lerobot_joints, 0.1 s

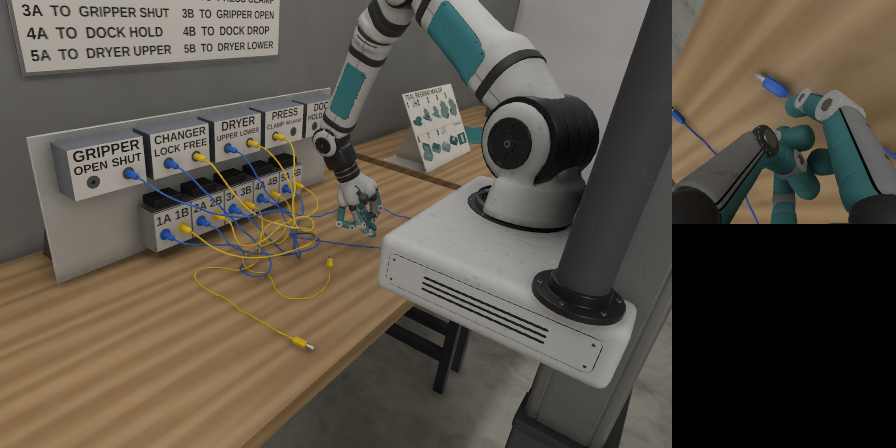R joints 21 51 101 -30 51 9, 438 -252 60, -43 -25 -87, 90 -15 -40, 32, tips 0 29 99, 15 -5 147, 16 22 108, -10 13 147, 14 4 119. Torso joints 784. Base. Camera -81 675 593, 51 -74 -45, -80 -60 9
{"j1.pos": 21.3, "j2.pos": 51.4, "j3.pos": 101.4, "j4.pos": -30.2, "j5.pos": 51.0, "j6.pos": 8.7, "grip.pos": 20, "thumb_x.pos": 0.0, "thumb_y.pos": 28.6, "thumb_z.pos": 98.5, "index_x.pos": 15.0, "index_y.pos": -5.2, "index_z.pos": 146.7, "middle_x.pos": 15.7, "middle_y.pos": 22.1, "middle_z.pos": 108.0, "ring_x.pos": -9.7, "ring_y.pos": 13.1, "ring_z.pos": 146.6, "little_x.pos": 14.5, "little_y.pos": 4.2, "little_z.pos": 118.7, "t1.pos": 784.0, "forward.pos": 0.0, "left.pos": 0.0, "turn_left.pos": 0.0}

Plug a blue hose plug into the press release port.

{"j1.pos": 21.2, "j2.pos": 51.5, "j3.pos": 101.4, "j4.pos": -30.3, "j5.pos": 50.9, "j6.pos": 9.1, "grip.pos": 20, "thumb_x.pos": 0.0, "thumb_y.pos": 27.9, "thumb_z.pos": 100.4, "index_x.pos": 15.2, "index_y.pos": -5.2, "index_z.pos": 146.7, "middle_x.pos": 15.6, "middle_y.pos": 22.2, "middle_z.pos": 108.2, "ring_x.pos": -9.9, "ring_y.pos": 12.8, "ring_z.pos": 146.8, "little_x.pos": 16.0, "little_y.pos": 5.7, "little_z.pos": 116.3, "t1.pos": 784.1, "forward.pos": 0.2, "left.pos": 0.0, "turn_left.pos": 0.0}
